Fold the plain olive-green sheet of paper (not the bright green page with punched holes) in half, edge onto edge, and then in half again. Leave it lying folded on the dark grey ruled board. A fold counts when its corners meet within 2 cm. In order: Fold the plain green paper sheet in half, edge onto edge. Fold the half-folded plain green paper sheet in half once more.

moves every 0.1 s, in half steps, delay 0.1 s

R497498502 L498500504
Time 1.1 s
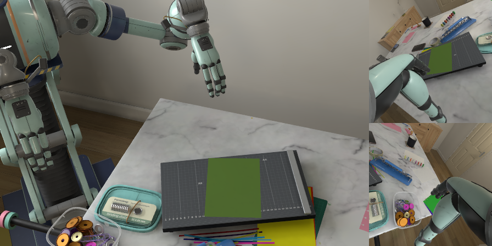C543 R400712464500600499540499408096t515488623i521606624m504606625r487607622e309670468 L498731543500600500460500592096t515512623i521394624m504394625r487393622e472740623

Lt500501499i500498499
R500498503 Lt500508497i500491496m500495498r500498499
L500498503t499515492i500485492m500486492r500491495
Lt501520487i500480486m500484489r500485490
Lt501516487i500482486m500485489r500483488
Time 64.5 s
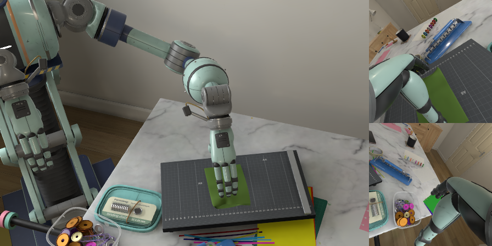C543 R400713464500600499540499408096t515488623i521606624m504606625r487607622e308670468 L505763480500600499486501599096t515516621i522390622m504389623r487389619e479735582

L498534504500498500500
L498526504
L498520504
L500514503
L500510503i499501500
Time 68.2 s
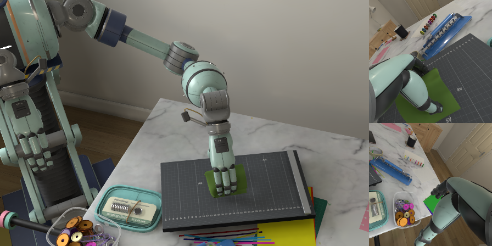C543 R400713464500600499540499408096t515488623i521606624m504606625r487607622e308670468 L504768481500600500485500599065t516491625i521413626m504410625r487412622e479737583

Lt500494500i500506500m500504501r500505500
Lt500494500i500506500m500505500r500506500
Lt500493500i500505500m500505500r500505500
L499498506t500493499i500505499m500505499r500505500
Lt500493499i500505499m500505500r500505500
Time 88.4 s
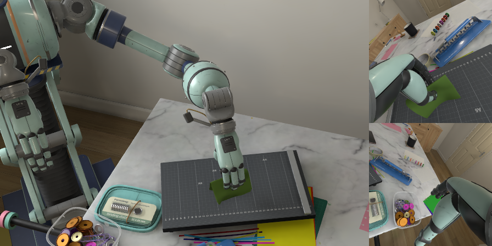C543 R400713464500600499540499408096t515488623i521606624m504606625r487607622e308670468 L509759473500600500474500597012t516464623i521438624m504437624r488439621e479732574

L500496503i500502500
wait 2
Li500502500m500501501r500501500
hold
Lt500497499i500503499
Lm500502499r500502499
L498492504504500502500
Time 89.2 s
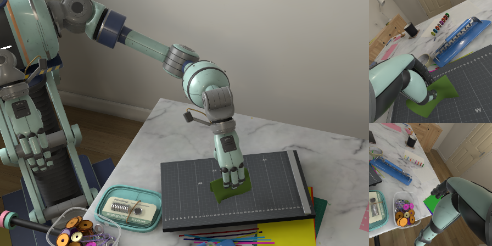C543 R400713464500600499540499408096t515488623i521606624m504606625r487607622e308670468 L509759473500600500474500597009t516463622i521440625m504438625r488441622e479732574

L497484507512500503500
L496482515523500505500
L493486525530500508500
L488492535533500508500
L487496544536500509500
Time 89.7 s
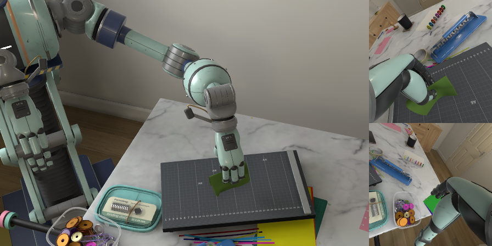C543 R400713464500600499540499408096t515488623i521606624m504606625r487607622e308670468 L508756476496599516475484595007t515462622i521440624m505439624r488442621e479728568

L486498549536500509500
L486498549536500509500
L487502544534500510500
L488504538531500509500
L491506529525500507500
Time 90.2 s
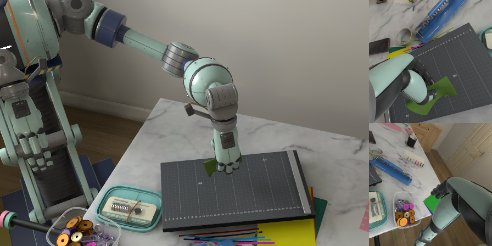C543 R400713464500600499540499408096t515488623i521606624m504606625r487607622e308670468 L505756489488587547478451584007t515462622i521440624m505439624r488442621e479723563

L494508516520500503500
L498510497511500502500
L500516480
L503520473
L503522473
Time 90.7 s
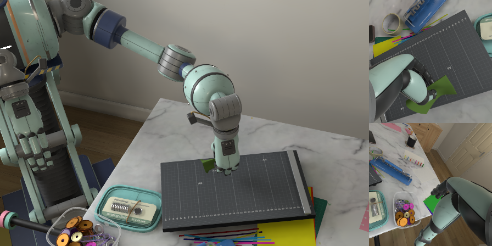C543 R400713464500600499540499408096t515488623i521606624m504606625r487607622e308670468 L504759491484579560480438576007t515462622i521440624m505439624r488442621e476721555

L502522476
L502522482
L499520488t500498500
L497518492
L496512498
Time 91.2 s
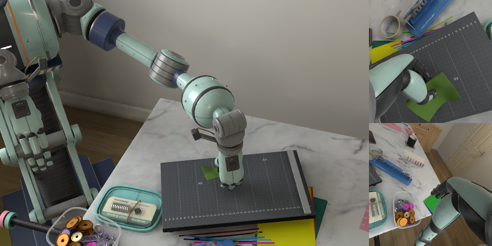C543 R400713464500600499540499408096t515488623i521606624m504606625r487607622e308670468 L506765483484578560480438576006t515461622i521441624m505439624r488442621e471718546

L494506502i500502500
L494502505
Lr500501500
hold
Lt500498500
hold
Lt500501501i500501500m500500501r499500500
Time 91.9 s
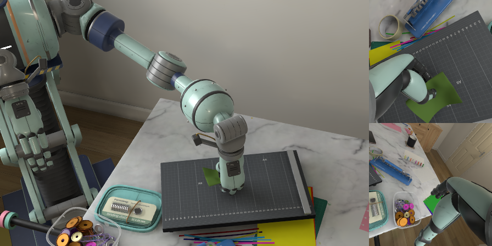C543 R400713464500600499540499408096t515488623i521606624m504606625r487607622e308670468 L507767482484579560480438576005t515460623i521441625m505439624r488442622e470718544

L493498507t500506501i500498500m500499501r500497500
L495498506489500498500t500510502i500495501m499497501r500494500
L495498504479500495500t500507502i500497501m499498501r500496500
L498498504477498495500t500508501i500495501m500496501r500495500
L500498503477498495500t500504500i500499500m500499500r500498500
L498498501477500495500t500506500i500496500m500497500r500496500
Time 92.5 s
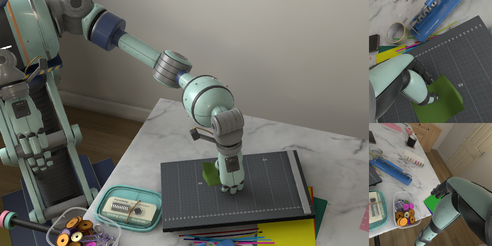C543 R400713464500600499540499408096t515488623i521606624m504606625r487607622e308670468 L507767481487587548477450584021t515472625i521436626m504436626r487435622e473723552

L497498500479500495500t500500499i500500499m500500499r500500499
L498498501479500495500t500502500i500497500m500497500r500497500
L500500500479500495500t500499500i500499500m500498500r500499500
L500500497477500495500t500503500i500495500m500495500r500495500
L500502497474500494500t500501500i500498500m500498500r500498500
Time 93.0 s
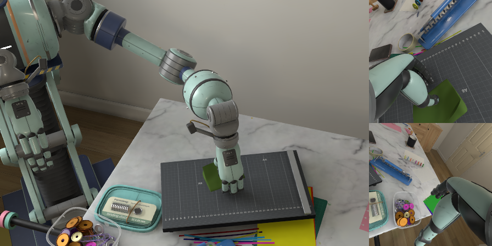C543 R400713464500600499540499408096t515488623i521606624m504606625r487607622e308670468 L507767479493595530476469592027t515475625i521433625m504433625r487432622e477729563

L500502497477500495500t500504500i500496500m500496500r500496500e500512517
L500500497479498495500t500502500i500499500m500499500r500499500
L500500497480498497500t500505500i500496500m500496500r500496500
L499502498483500497500t500508500i500493500m500493500r500493500
L498502501490500497500t501509499
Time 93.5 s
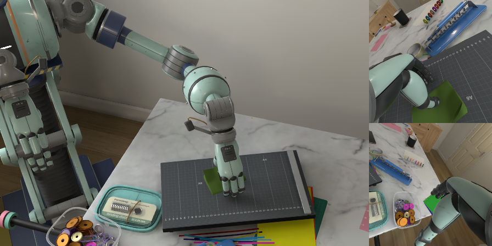C543 R400713464500600499540499408096t515488623i521606624m504606625r487607622e308670468 L508768476497599510474489596037t515480625i521428625m504427625r487427622e478733573

L500500503494500499500t501507499
hold
L498500504
hold
L498498504499500498500t500499501
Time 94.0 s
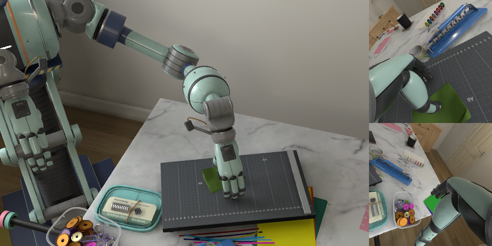C543 R400713464500600499540499408096t515488623i521606624m504606625r487607622e308670468 L508769476498600506474493596051t515488624i521422625m504422625r487422622e478734575

L498498504t500498501
hold
Lt500498500
Lt500497500
L500490503
L500472503
L500456503500496500500t499498500
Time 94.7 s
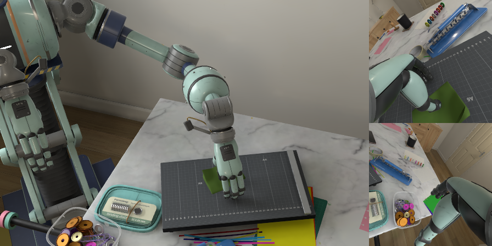C543 R400713464500600499540499408096t515488623i521606624m504606625r487607622e308670468 L508768476499600506474494596048t515485624i521422625m504422625r487422622e479734575

L498448504500488500500t499499500
L498448504499480498500
L500450503499472498500t500501500
L500458503499466498500i500499500m500499500r500499500
L497466502499464498500
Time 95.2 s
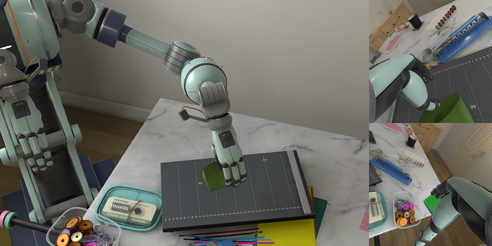C543 R400713464500600499540499408096t515488623i521606624m504606625r487607622e308670468 L508756476499600506461494592046t515484624i521422625m504422625r487422622e480730574

L498474504499466498500t500501500i500499500
L498484504499466498500
L498492504499466498500t500502500i500499500m500499500r500499500
L498496504499466498500
L500498503499464498500i500499500r500499500
